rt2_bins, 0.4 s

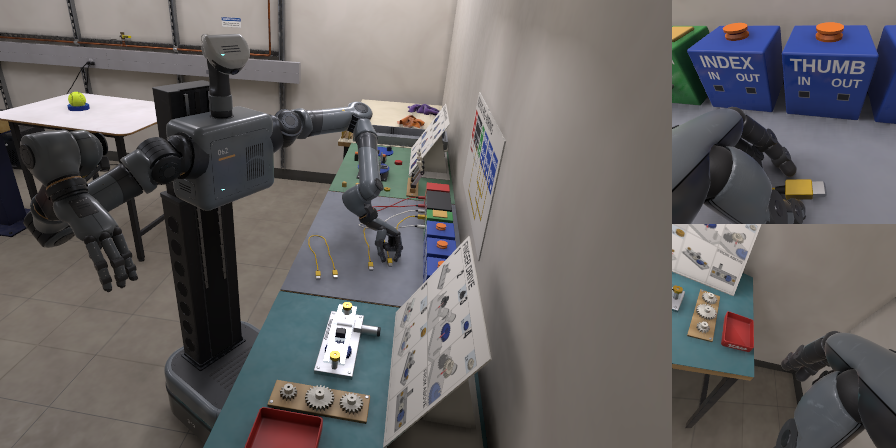R 370 -525 315, 0 0 -100, 100 0 0, 96, tips 17 -13 122, 29 106 123, 6 107 125, -18 107 121. L 494 282 15, 37 -35 -86, -52 -85 12, 11, tips 17 -27 124, 25 -66 125, 6 -44 75, -13 -40 67. Base. Camera 1128 -827 789, -54 70 -46, 78 63 4

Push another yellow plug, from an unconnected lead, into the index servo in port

0 128 128 128 128 128 128 0 128 128 128 128 128 128 128 128 128 128 128 128 128 127 127 128 128 128 241 128 123 128 128 131 128 128 128 128 128 128 128 128 128 128
